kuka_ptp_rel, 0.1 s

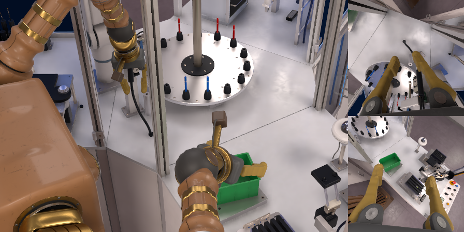R joints 158 58 39 141 78 36 57, 420 -163 1324, 64 43 -64, 53 -85 -3, 100. L joints 137 0 -24 115 45 -26 3, 423 362 1112, 9 -1 -100, -87 48 -8, 32. Torso joints 590. Camera -6 -807 2189, 30 65 -69, 89 -46 -4

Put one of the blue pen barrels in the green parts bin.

R: PTP_REL {A1 0.00, A2 -0.04, A3 0.02, A4 -0.05, A5 0.07, A6 -0.01, A7 -0.04}
L: PTP_REL {A1 -0.57, A2 0.42, A3 0.93, A4 -0.82, A5 -0.39, A6 1.92, A7 7.27}
